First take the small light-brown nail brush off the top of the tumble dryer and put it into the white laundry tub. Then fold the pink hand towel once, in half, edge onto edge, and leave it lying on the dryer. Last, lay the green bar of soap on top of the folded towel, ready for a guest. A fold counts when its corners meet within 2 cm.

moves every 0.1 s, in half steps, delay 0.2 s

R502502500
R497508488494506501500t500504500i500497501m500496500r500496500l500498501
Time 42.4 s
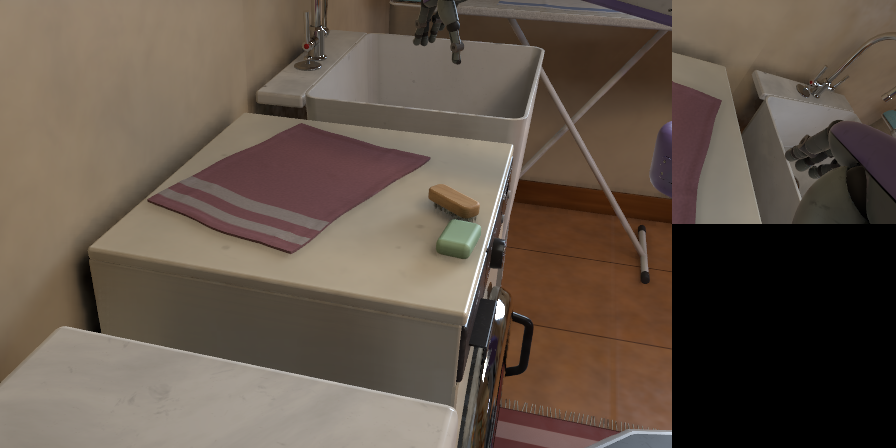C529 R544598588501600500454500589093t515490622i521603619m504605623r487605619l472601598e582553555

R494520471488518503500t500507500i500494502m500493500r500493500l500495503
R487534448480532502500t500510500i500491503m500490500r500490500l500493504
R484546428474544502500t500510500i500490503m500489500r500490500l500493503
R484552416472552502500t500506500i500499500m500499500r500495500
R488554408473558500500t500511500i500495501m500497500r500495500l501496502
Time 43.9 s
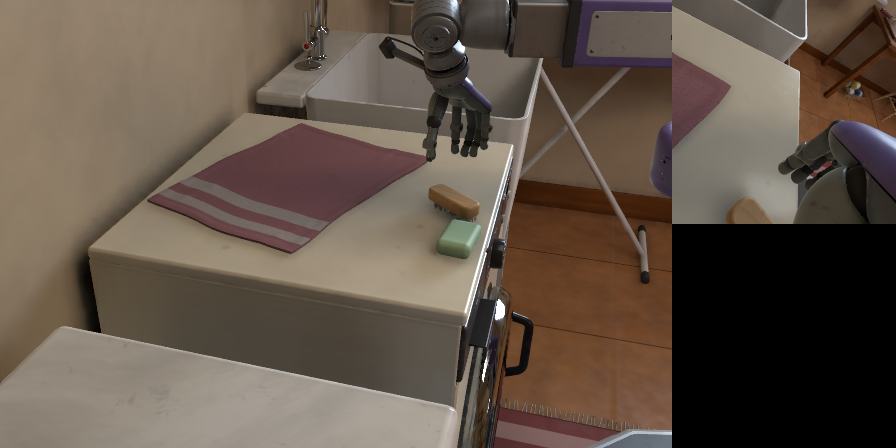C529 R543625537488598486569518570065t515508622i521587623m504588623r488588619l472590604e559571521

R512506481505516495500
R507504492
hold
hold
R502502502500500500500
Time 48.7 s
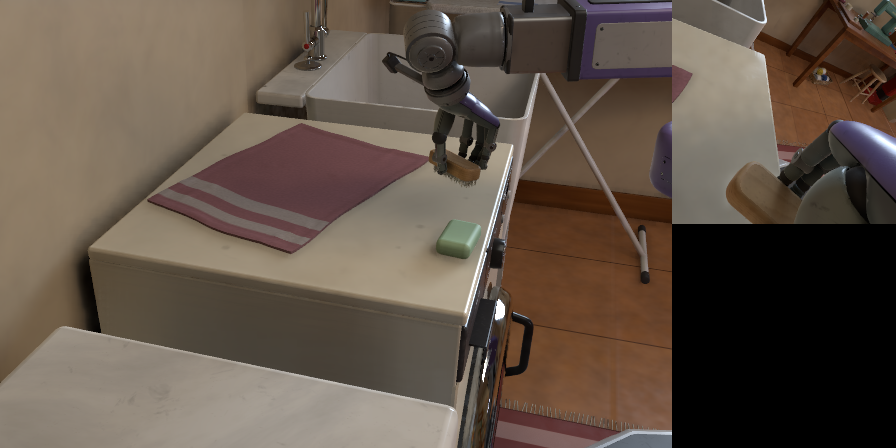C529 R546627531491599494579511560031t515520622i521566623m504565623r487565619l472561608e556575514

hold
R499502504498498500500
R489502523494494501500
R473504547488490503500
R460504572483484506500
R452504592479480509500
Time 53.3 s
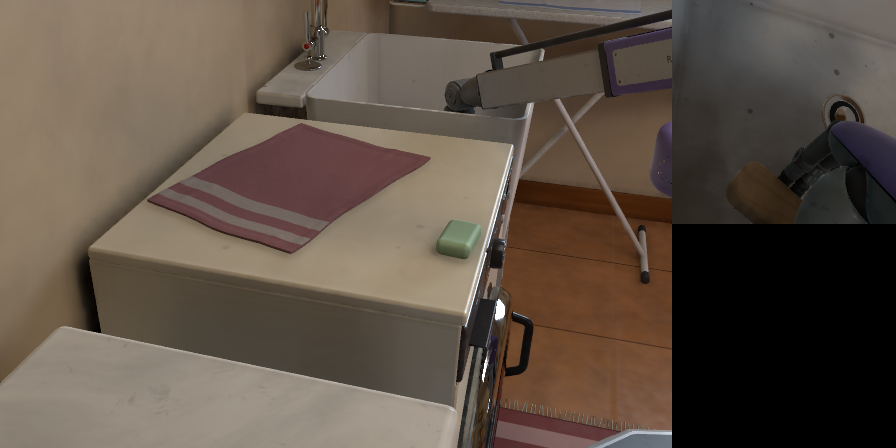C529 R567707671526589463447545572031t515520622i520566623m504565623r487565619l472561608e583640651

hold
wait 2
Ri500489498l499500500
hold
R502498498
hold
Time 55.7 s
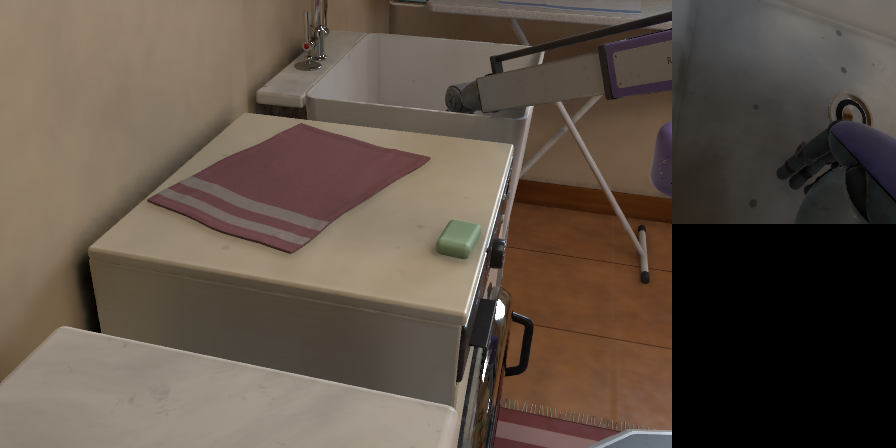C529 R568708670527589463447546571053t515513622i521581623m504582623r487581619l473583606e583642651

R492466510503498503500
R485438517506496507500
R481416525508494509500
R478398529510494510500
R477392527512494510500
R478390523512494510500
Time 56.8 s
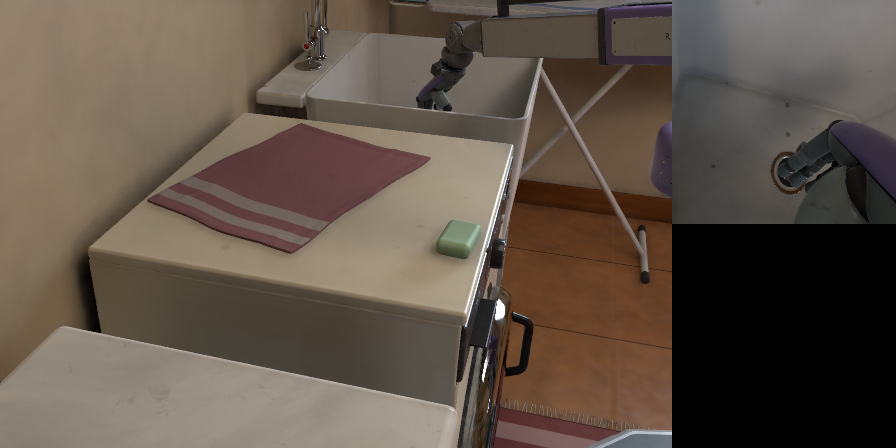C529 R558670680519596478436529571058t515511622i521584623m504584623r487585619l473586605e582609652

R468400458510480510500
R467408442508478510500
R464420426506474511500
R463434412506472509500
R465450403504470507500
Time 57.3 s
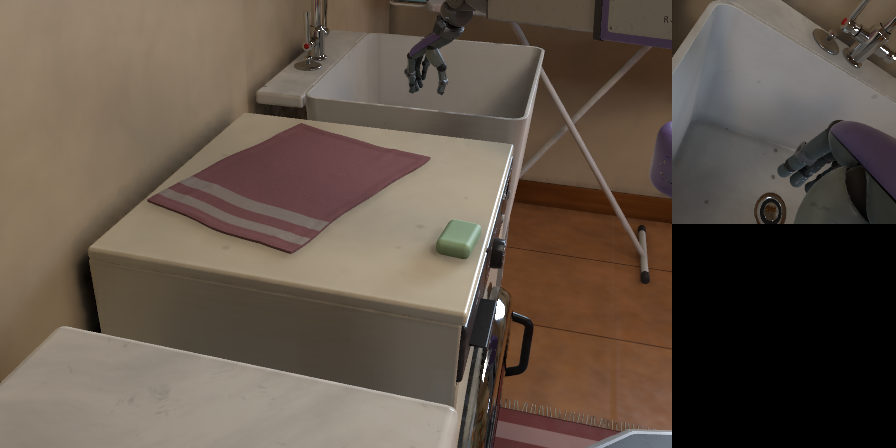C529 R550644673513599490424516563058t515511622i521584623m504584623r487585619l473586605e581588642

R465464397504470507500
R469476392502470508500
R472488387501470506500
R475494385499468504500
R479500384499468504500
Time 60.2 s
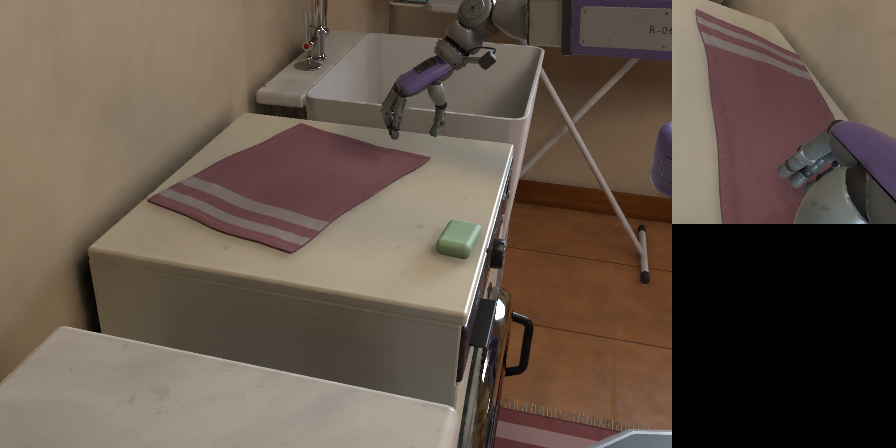C529 R535636582498600500402498482058t515511622i521584623m504584623r487585619l473586605e582584576

R504534499
R504520501
hold
hold
R502500500
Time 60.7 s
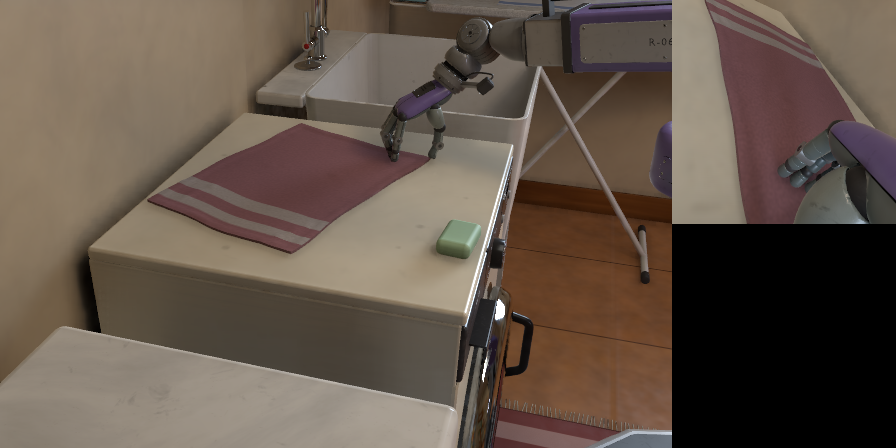C529 R535646582498600500402498482058t515511622i521584623m504584623r487585619l473586605e582592576

hold
R502502500
R502504500
R500506500t500503500m500496500r500496500l500497501
R498506500i500498500
R498506498t500505500i500495500m500495500r500495500l500496501
R498506498i500493500m500494500r500495500l500495501
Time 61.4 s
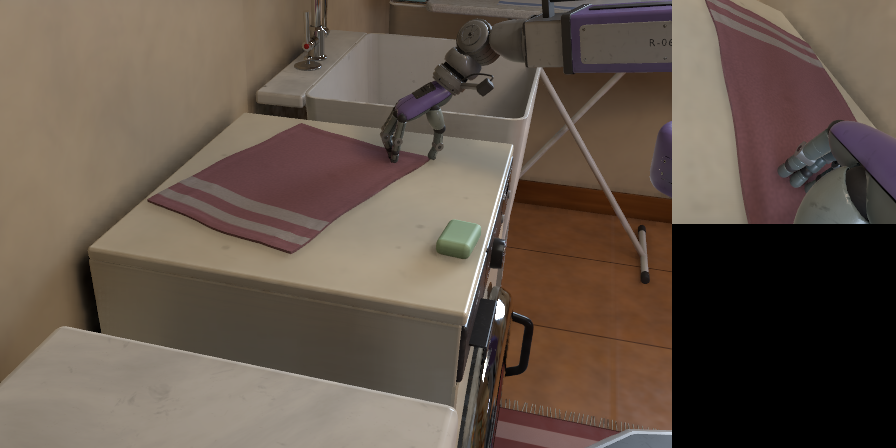C529 R535646582498600500402498482057t515512622i521584623m504583623r487583619l473584606e582592576

R498506498t500506500i500492500r500495500
R498506500t500508500i500493500m500494500r500495500l500497501
R498506500t500509500i500494500m500494500r500495500l500495501
R498506500t500508500i500494500m500494500r500495500l500497501
R498506500t501507500i500491500m500494500r500495500l500495501
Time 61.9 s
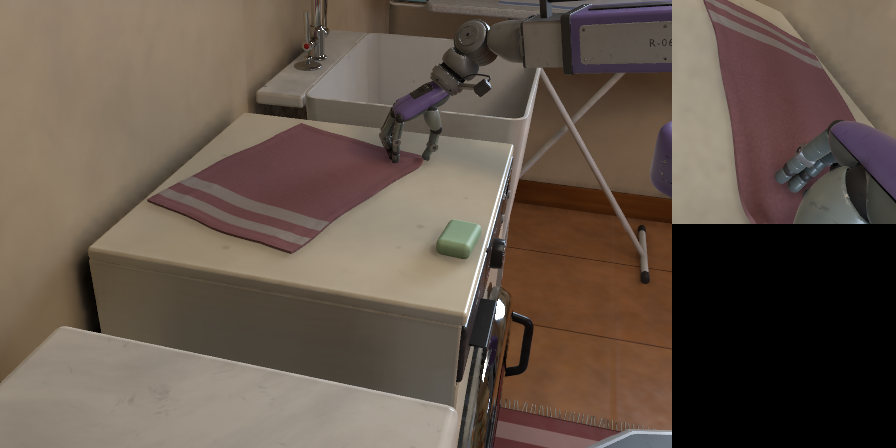C529 R534646582498600500402498482043t515519622i521576623m504577623r487575619l472578607e581593576

R498506500t501503500m500494500r500495500l500495500
R498506500t500504500i500490499m500492500r500495500l500492500
R500506500t500504500r500495500l500496500
R500506500t500507500i500491499m500492500r500495500l500495500
R500506500t500505500r500495500l500495500
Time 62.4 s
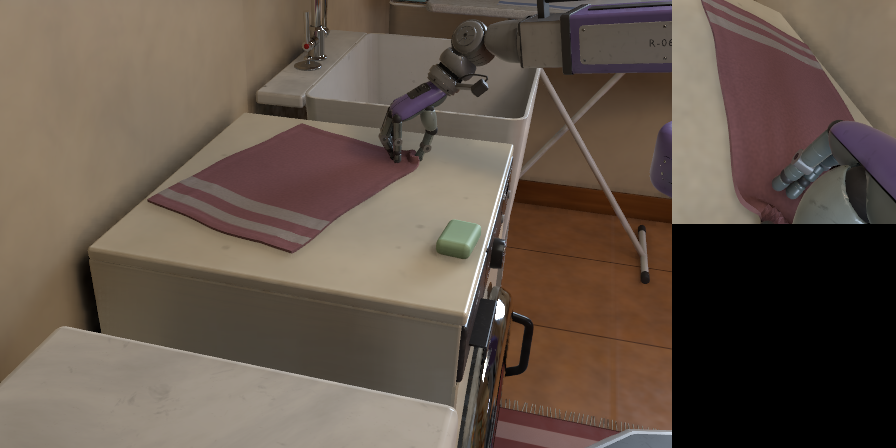C529 R532646581497600500402497482026t515527622i521567623m504570623r487567619l472569608e580593576

R498508500t500505500m500498499r500495500l500495500
R498508500t500505500i500496499r500495500l500495500
R500506500i500496499r500495500l500495500
Rt500505499r500495500l500495500
Rt500505499i500501500r500495500l500495499
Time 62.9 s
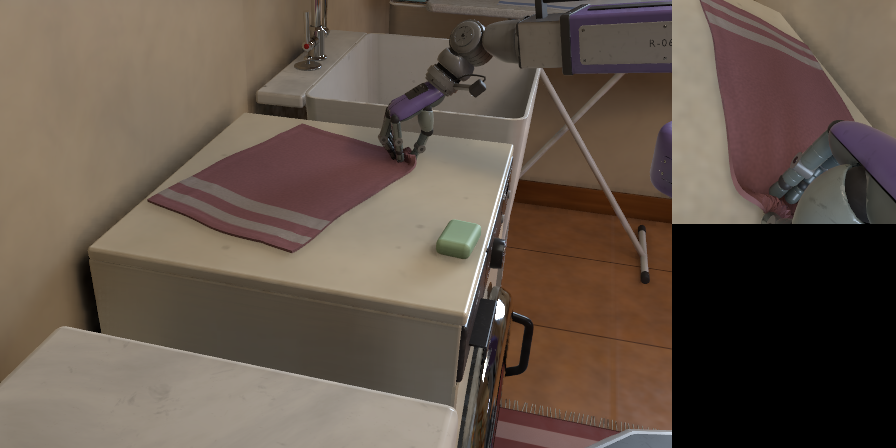C529 R532646581498600500402498482013t515534622i521559622m504566622r487559619l472562608e579593576

Rt500505500r500495500l500494499
R502506502r500495500
Rt500504500i500501501m500501501r500495500l500499500
Rt500505500i500505501r500496500
Rt500506500i500505501l500497499
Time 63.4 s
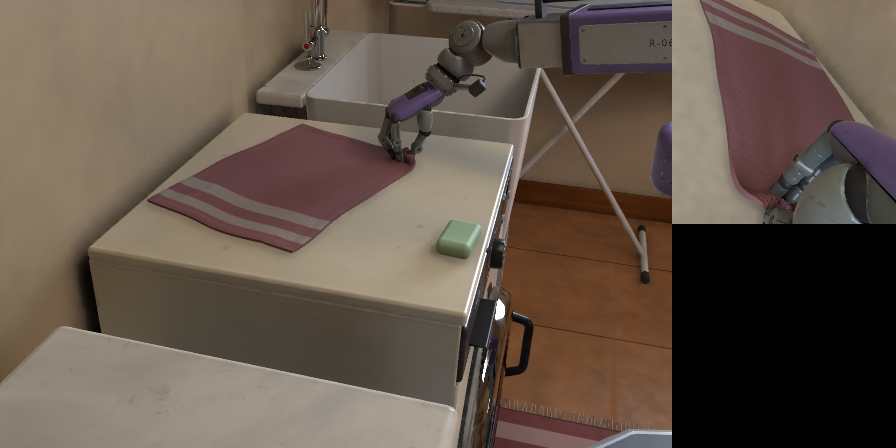C529 R532646581498600500402498482009t515539622i521559622m504566622r487551620l472554607e579593576

Rt500506499l500496499
Rt500506499
Rt501508496i500495499m500497499r500510500l500508501
Rt503521489i500487497m500493498l501510502
Rt505531479i499479493m501489496
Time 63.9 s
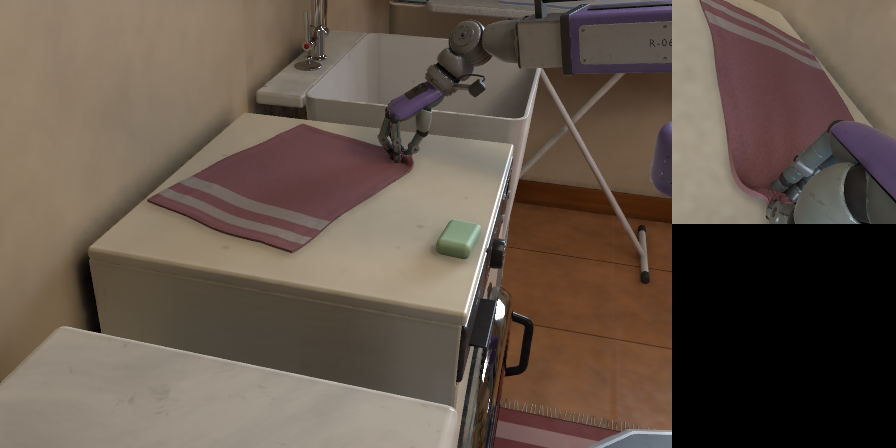C529 R531646581498600500402498482005t515544622i521564623m504566623r487549620l472551606e579593576

Rt506533477i499478492m501489496
Rt506532478i499478493
R502502502
R498482509500506498500
R491458516500512498500l500499500
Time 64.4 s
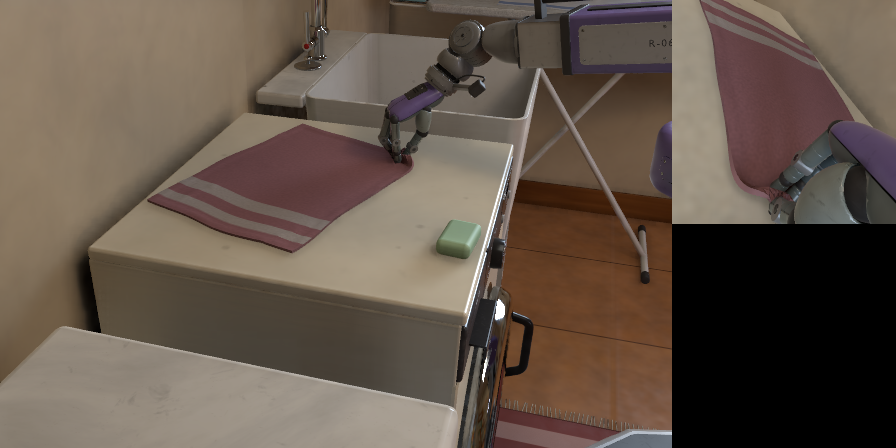C529 R531646581497600500402497482001t515547621i521563623m504563622r487558620l473561608e579593576

R487432523500520498500
R484420528500524498500
R479416533500528498500
R471420537502530498500
R460430543502536498500
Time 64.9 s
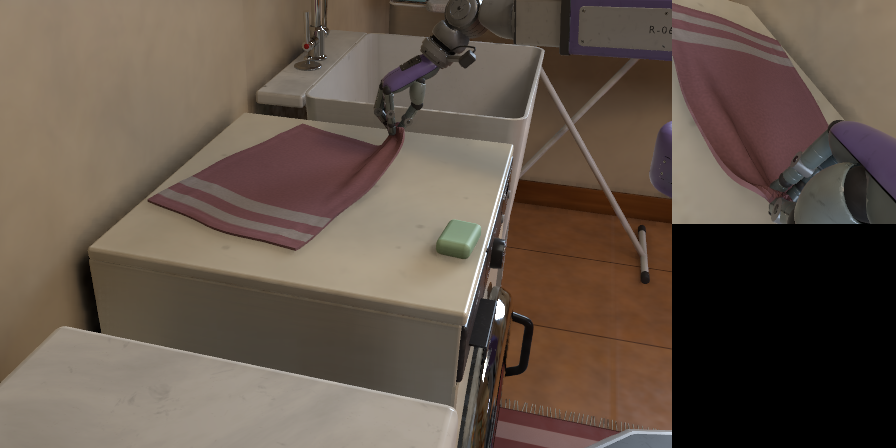C529 R528632586499600499400499496000t515547621i521563623m504563622r487558620l473560608e577583577

R449444550502540498500
R440466556500544498500
R433484558500546498500
R428504556500548498500
R428518554502550498500t507532478
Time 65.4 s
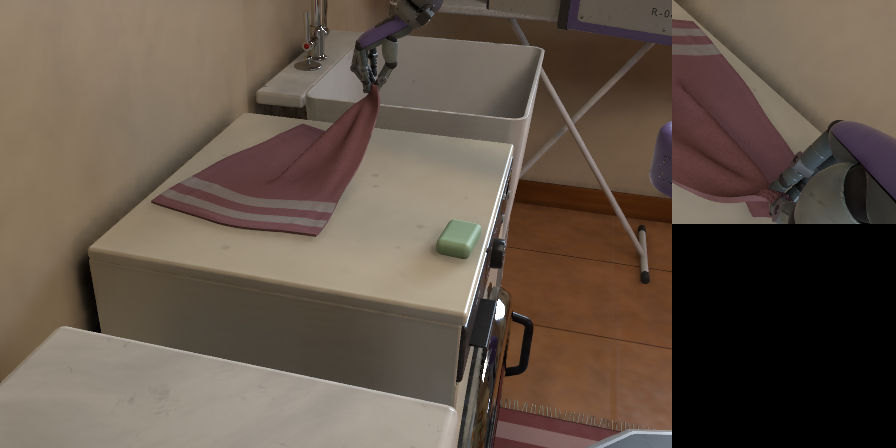C529 R516618598502600499404502529000t514547621i521562623m504563622r487558620l473560608e566569580

R431534552502548498500
R434548545500544498500
R439562538500542498500
R446566532500538498500
R456566524500532500500
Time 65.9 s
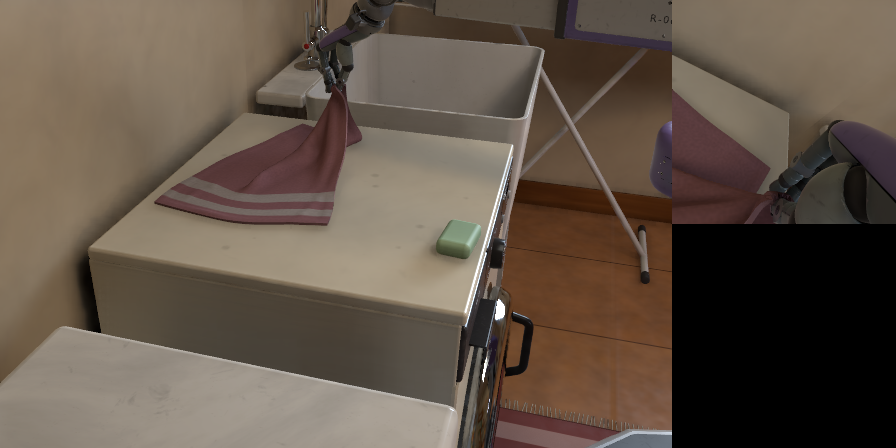C529 R498625611504600496424505564000t513547621i521562623m504563622r487558620l473560608e544573585

R465560518500528500500
R474550514502522500500
R480534511502514500500
R491518504500508500500
R498508500
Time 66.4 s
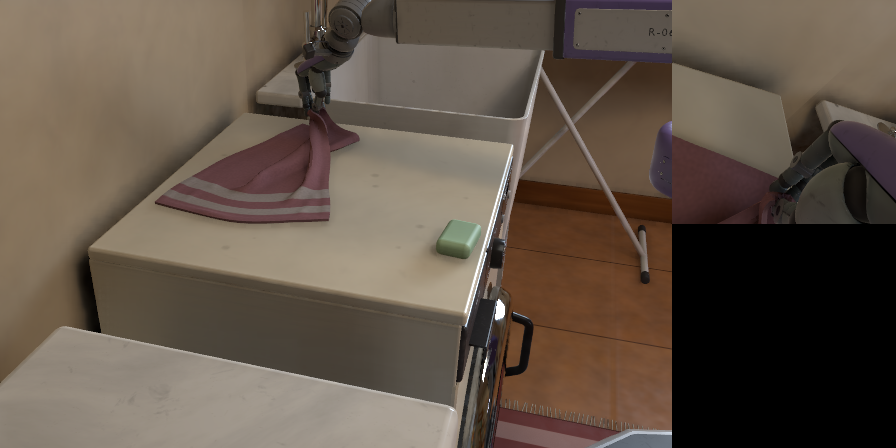C529 R488639616504600495442506581000t512548620i521562623m504564622r487558620l473560608e529585586

hold
R502500500
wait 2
Rt509531479
Rt506519488i499487496m500495498r500504500l499504500
Rt504493499i500503500m500505500r501508500l500510500
Rt503474502i500514501m500512501r501512500l499515500
Rt503471502i500516500m500513501l500513499
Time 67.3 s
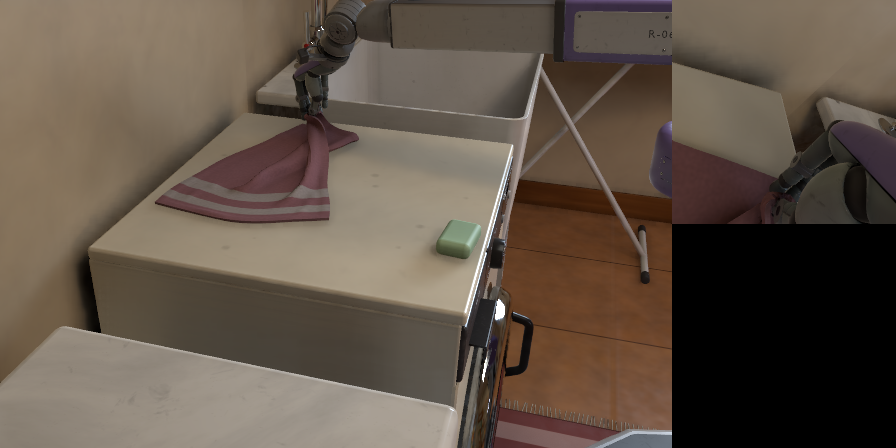C529 R487641617504600495444506582000t512547621i521562623m504564622r487559620l472561608e526587587

Rt501477501m500508501r500510500l500509499
Rt500491500i500504500
Rt500498500i499500500
R502502502t500501500i500499500
R496508509505500503500
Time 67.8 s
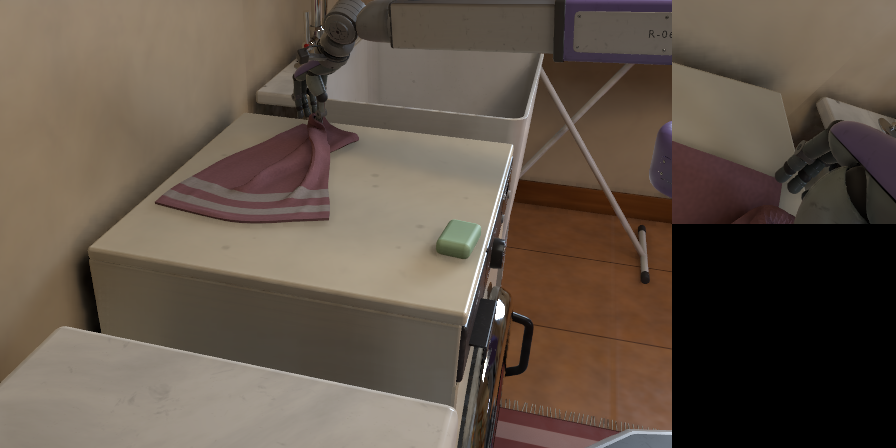C529 R487641617504600495444506582043t515518622i521577623m504577623r488575620l472578607e526587587

R490516519510500506500m500499500
R478516531
R472510543
R468504550
R469496548
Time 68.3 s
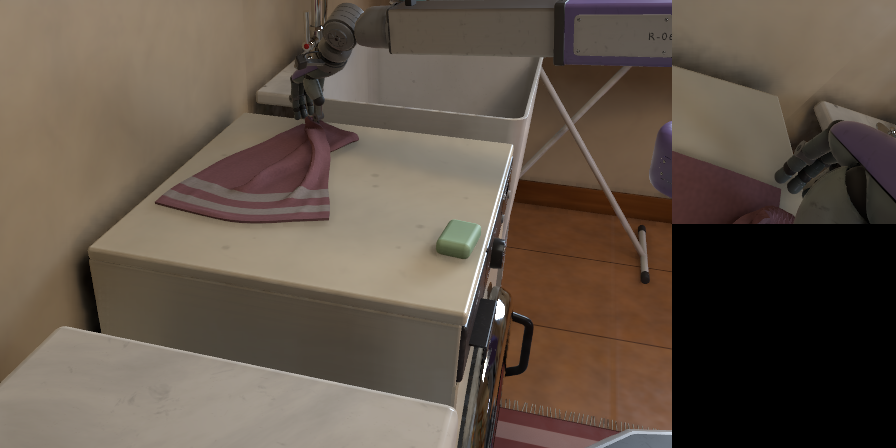C529 R485643620501600499444502583042t515519622i521576623m504576623r488576620l472578607e525590588

R480472531
R493448506t500498500i500502500m500502500r500502500l500502500
R496438464502498502500t500495500i500505500m500506500r500506500l500505499
R495444428502496502500t500492500i500508500m500508500r500508500l500507498
R493466401500494500500t500494500i500506500
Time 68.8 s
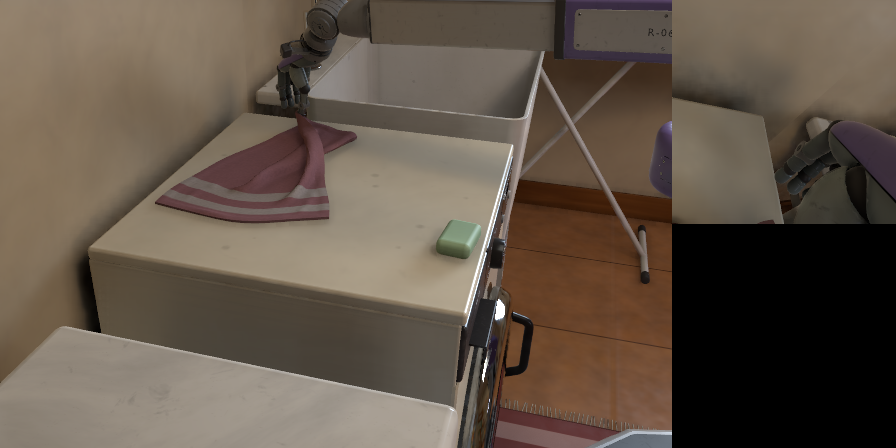C529 R478639629501600499444502583043t515519622i521576623m504576623r488577620l472579607e518586596

R492486389498494500500
R495500382500494500500
R499502382500494500500
R504502378500492500500
R507502380498492500500
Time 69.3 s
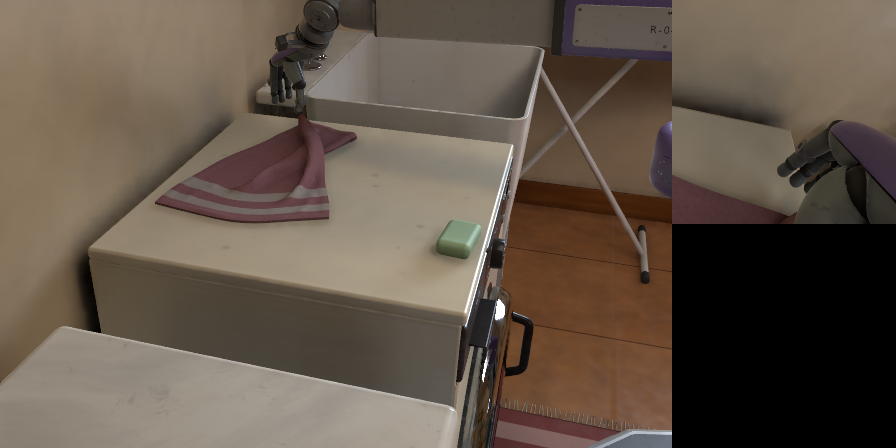C529 R476631606501600500440501580057t515511622i521584623m504584623r488584620l472586605e519580576

R511500381498492500500
R513500382500494500500
R518500384500494500500
R522500383500494500500
R526500384498492500500
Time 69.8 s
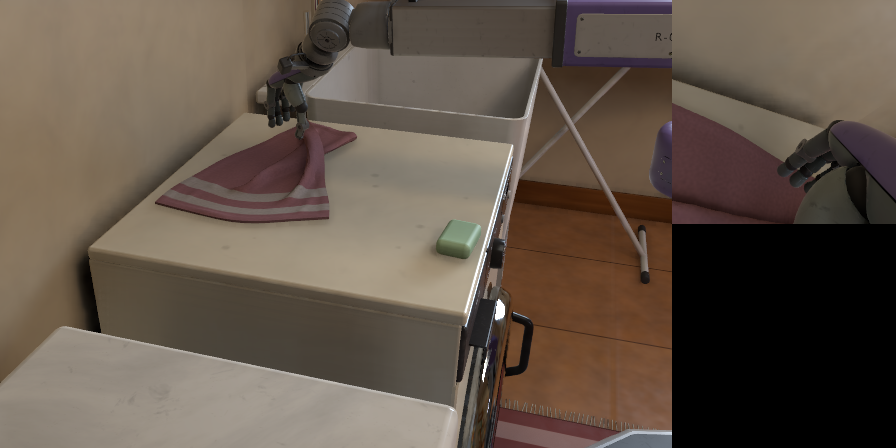C529 R478631576500600500435500576058t515511622i521584623m504584623r488584620l472586605e523580551

R528500385498492500500
R530500393500492500500
R531500399500494500500
R530500414500494500500
R528500429
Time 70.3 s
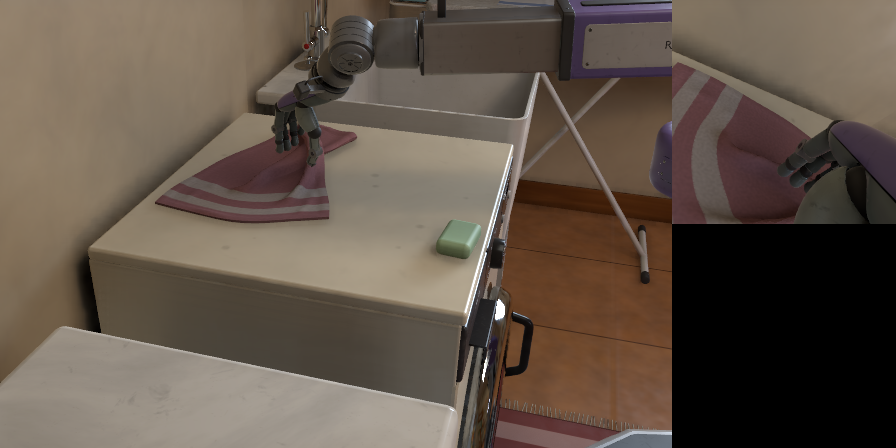C529 R484631548500600501431499572058t515511622i521584623m504584623r488584620l472586605e531580527

R522500448498496500500
R518500461498496500500
R512500479
R505500493
hold
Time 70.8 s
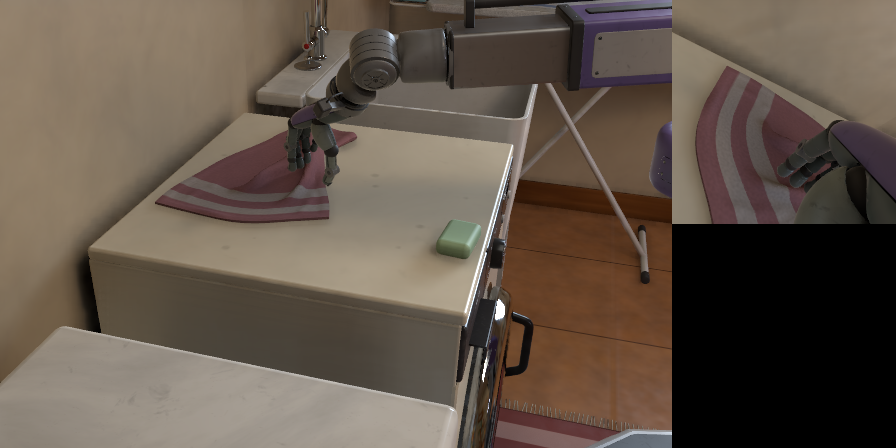C529 R490631531499600501428499570058t515511622i521584623m504584623r488584620l472586605e538580514

hold
hold
hold
R502524502
R503546503500498500500
R501560504
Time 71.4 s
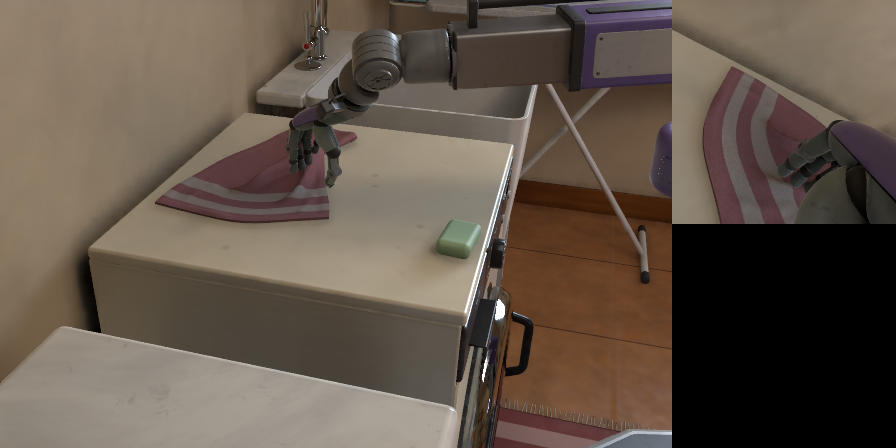C529 R490631530500600501428499569058t515511622i521584623m504584623r488584620l472586605e538580513

R501560504500498500500
R501548504
R501536504
R502520502
hold
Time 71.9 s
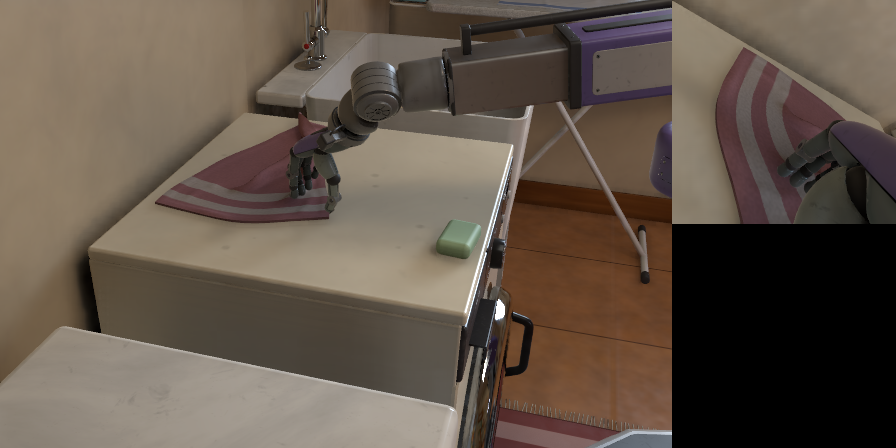C529 R490643531500600501427499568058t515511622i521584623m504584623r488584620l472586605e538590514

R502502500
R502502502500498500500
hold
hold
R500500500m499500499
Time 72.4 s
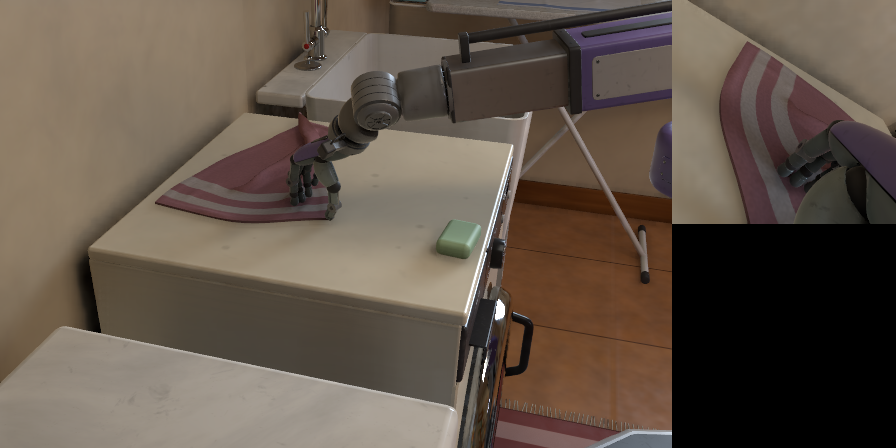C529 R490646531500600501426499568058t515511622i521584623m504584623r488584620l472586605e538593514

hold
hold
R500500500
hold
Rm501500501
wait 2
R502502502
R502504502
R500506502t500503500i500496500m500496500r500497500l500497501
R498506502t500506499i500495500m500498499r500494500l500494501
R498506502t501521497i499488500m500494499r500494500
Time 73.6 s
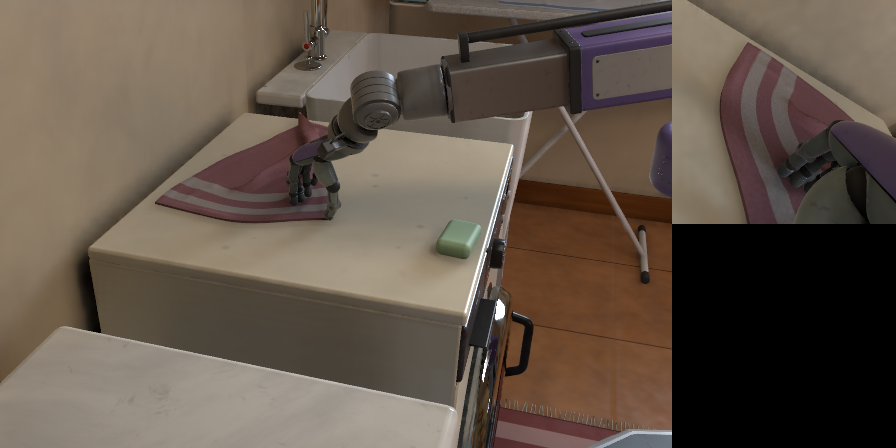C529 R490646531500600501426499568058t515511622i521584623m504584623r488584620l472586605e538593514

R498506502t503533491i499481498m500490498r500495500l500496501
R498506502t503533488i499479497m500488498r500497500l500497501
R499506504t503522491i500483497m500490499r500495500l500496501
R499504504t501513495i500484496m500489499r500494500l500494501
R498504502t501507499m500491499r500491500l500492500
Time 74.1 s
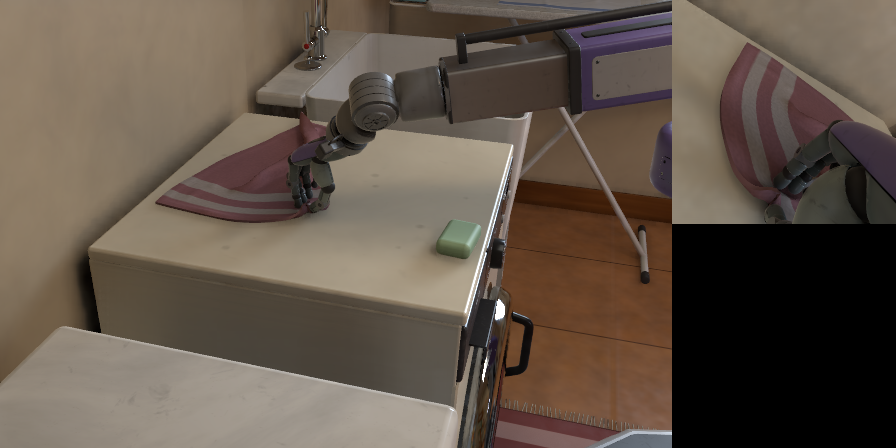C529 R489646532499600501426499568012t517543614i520567622m504573621r488577620l472579607e537593515

R498506502t501510497i500484496m500491499r500490500l501490500
R498506502t501509497m500493499r500491500l501491500
R499506504t501512494i499482495m500493499r500493500l500493500
R499506504t501513494i499481495m500494499r500495500l500495500
R497506505t501515492i499480494m500493498r500496500l500496500
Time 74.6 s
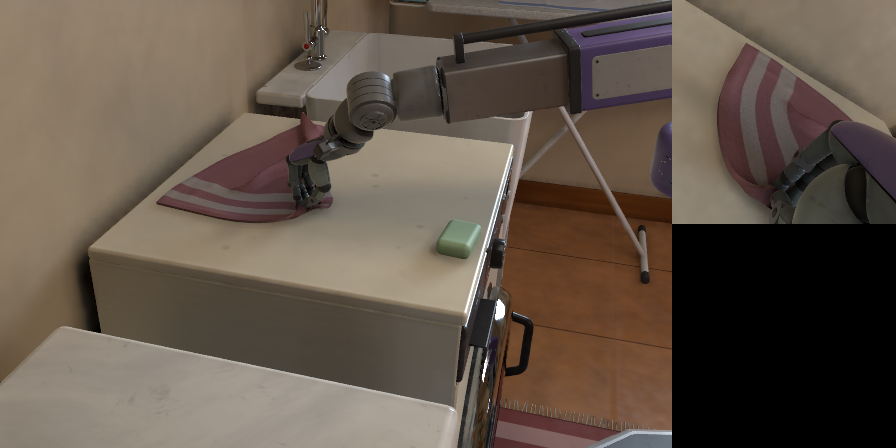C529 R488646532499600501426499568000t518548614i521562622m504561620r488564620l473566608e536593515

Rt502517491i500479493m500493498r500496499l500496500
R499506504t502519490i500478492m500493498r500496499l500496500
R499506504i499478492m501493498r500496500l500497500
R497506503t501521488i495477491m501493498r500496500l500496499
Rt501522488i492477491m501491498r500494500l500494499
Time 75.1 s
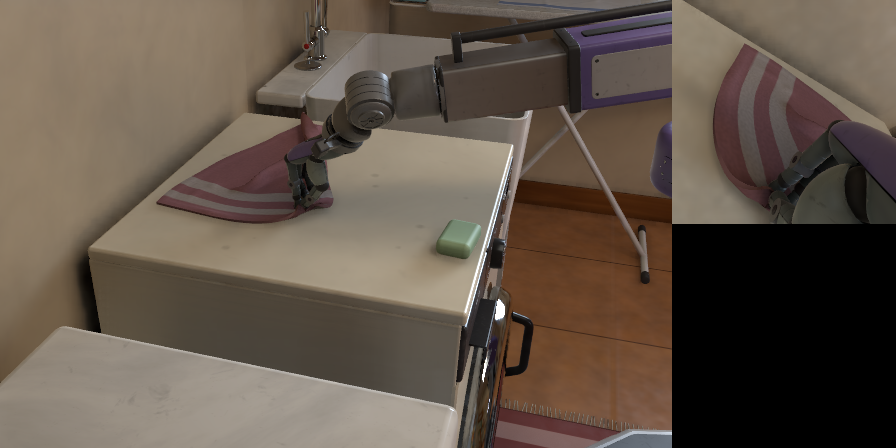C529 R488646533500600501426499568000t520548615i525560622m504556620r488557619l472559608e536593516

Ri497475490
Rt503522487
Rt503522486
hold
hold
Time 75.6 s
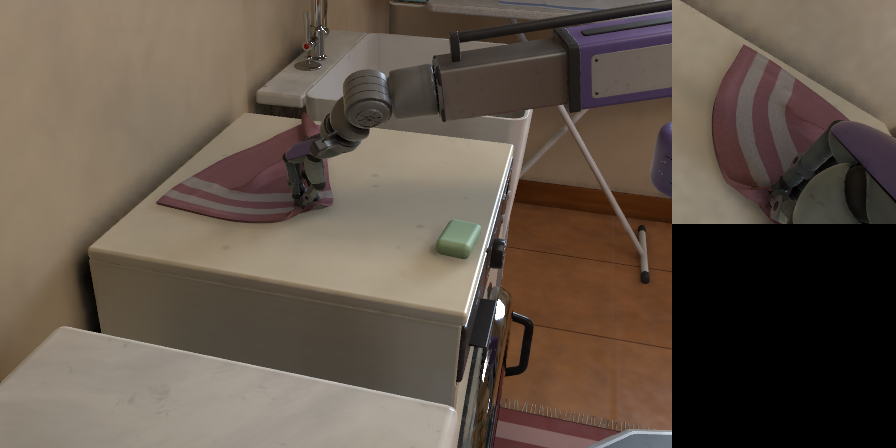C529 R487646533500600501426499568000t518550616i521560622m505552621r488551619l472552607e535593516

hold
hold
R502506500
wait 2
R502492500
R500474500
R492460502500498500500
R484452501500494500500
R478454501500492502500
R476464501500492502500
R484480501498494500500
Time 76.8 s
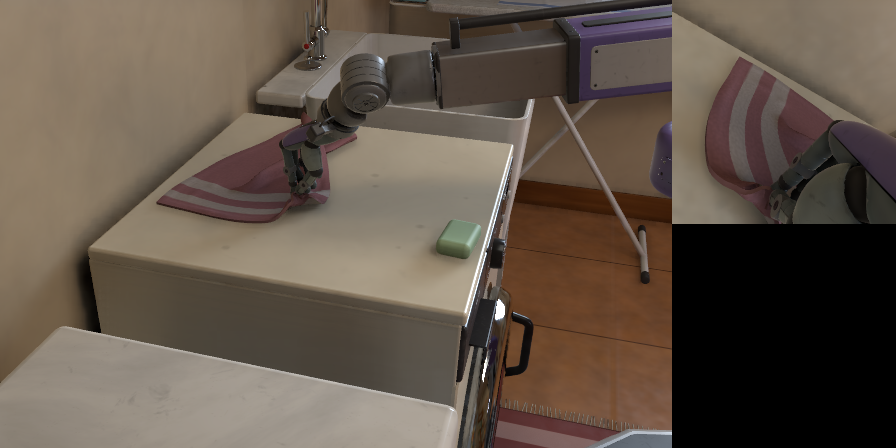C529 R485639533500600501425499566000t518551616i521560622m505548619r488550619l472552607e534587517

hold
R502500502
hold
hold
hold
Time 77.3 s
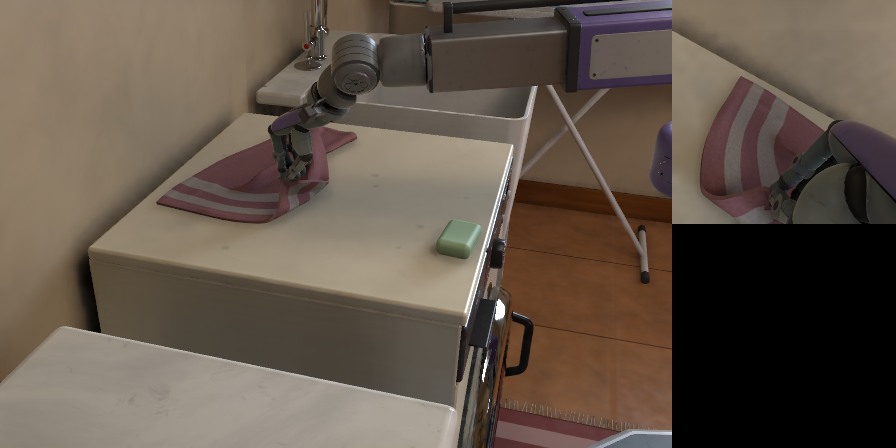C529 R482634533500600500423500563000t518551616i521560622m505547619r488550619l472552607e531583518

hold
hold
R502502502
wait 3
R489482504502492502500
R471462508503484503500
R454450512503474505500
R444452514504468507500
R433464512504464507500
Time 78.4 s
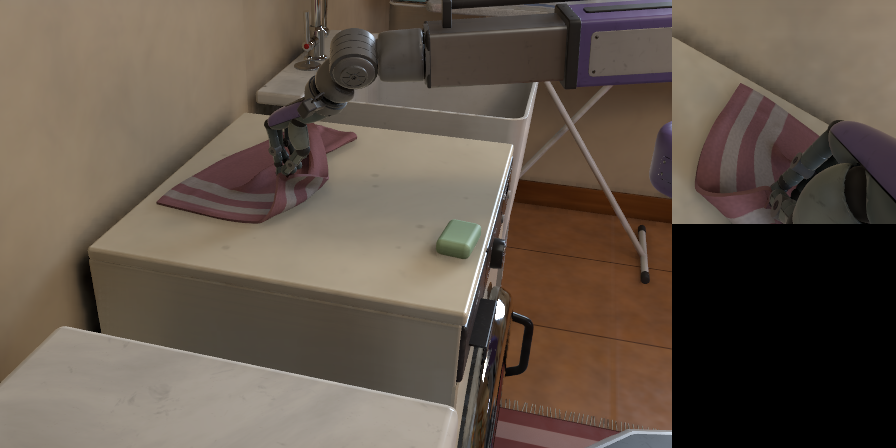C529 R479631534499600501419498559000t518551616i521560622m505547619r488550619l472552607e530580519

R427478512504462507500
R422498507502460510500
R421512505502462510500
R425526502502466508500
R428536499502470508500
